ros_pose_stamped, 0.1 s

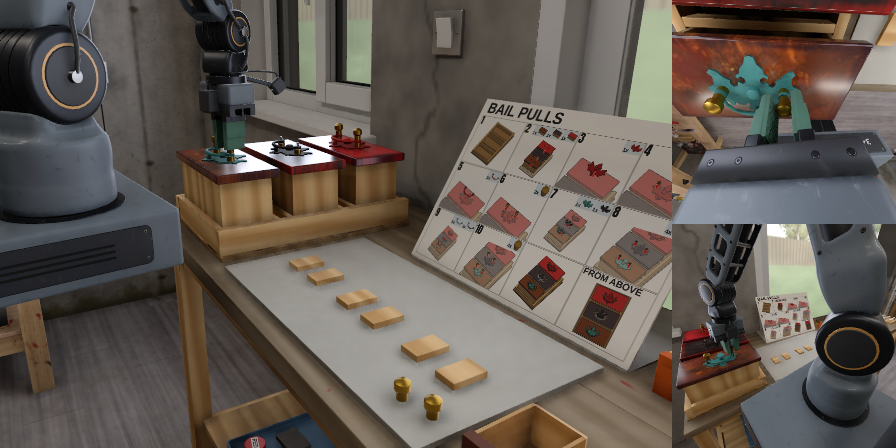R 377 144 188, 0 0 -100, 11 -99 0, 19. Base. Camera -81 -795 376, 56 76 -32, 80 -60 0
pose: {position: {x: 0.3770, y: 0.1444, z: 0.1877}, orientation: {x: 0.999, y: 0.054, z: -0.002, w: 0.001}}
gripper: {position: 0.0190}
base: {forward: 0.0000, left: 0.0000, turn_left: 0.000}

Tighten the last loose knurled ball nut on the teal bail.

pose: {position: {x: 0.3767, y: 0.1442, z: 0.1876}, orientation: {x: 0.993, y: 0.117, z: -0.002, w: 0.001}}
gripper: {position: 0.0003}
